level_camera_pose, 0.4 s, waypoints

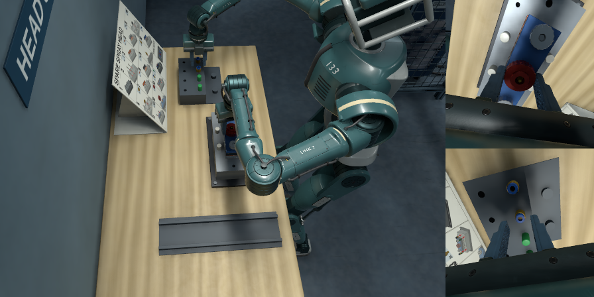R -42 1076 1125, 0 100 0, 100 0 9, 35. L 80 1049 790, 0 100 0, -96 0 -29, 45. Base. Camera 1179, 4 83 56, 100 -5 0
R489769531500600500600500509035 L520762447500600500404500471045 B500500500

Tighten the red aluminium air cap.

L520762448500600500423500564040 B501500500
